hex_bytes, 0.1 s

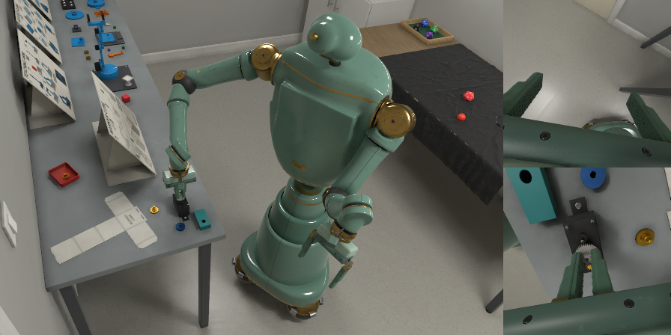R -162 1201 1057, 0 100 0, -91 0 -40, 12. L 273 1017 649, -36 88 -30, -64 0 77, 110. Base. Camera 1280, 6 70 71, 100 -9 0

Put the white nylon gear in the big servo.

7FF7FE81C800800800FFF800800800800800800000800800800
